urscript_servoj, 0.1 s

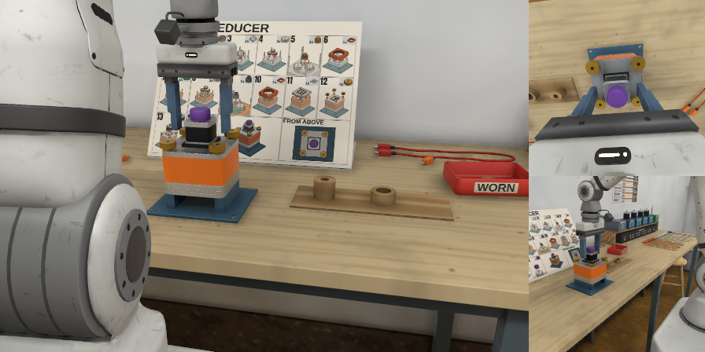R joints -6 11 113 0 55 6, 500 48 135, 0 0 -100, 0 100 0, 70. Torso joints 405. Base. Camera -222 -220 334, 91 21 -35, 22 -97 -1
servoj([-0.1067, 0.1998, 1.9800, 0.0037, 0.9614, 0.1055])
rq_move(94)
set_torso([0.405])
set_base([0.000, 0.000, 0.0000])

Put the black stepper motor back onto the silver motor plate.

servoj([-0.1075, 0.1630, 1.9348, 0.0035, 1.0432, 0.1067])
